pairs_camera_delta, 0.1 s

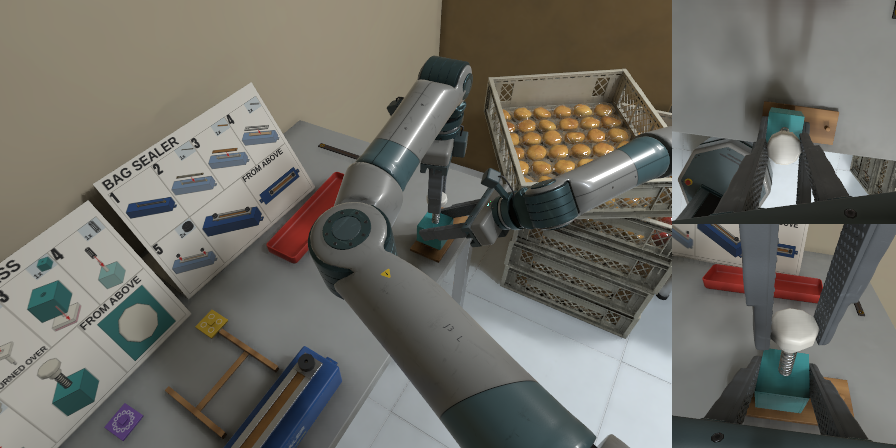R 209 1 964, -58 13 80, 57 -64 51, 57. L 203 -51 906, 11 68 72, 32 -71 62, 41. Camera 782, -11 -68 -72

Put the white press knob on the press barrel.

R: position x=+0 y=+0 z=+0 grip=-8 | L: position x=+0 y=+0 z=+0 rotation rx=+3.0 ry=+18.4 rz=+19.5 grip=-2
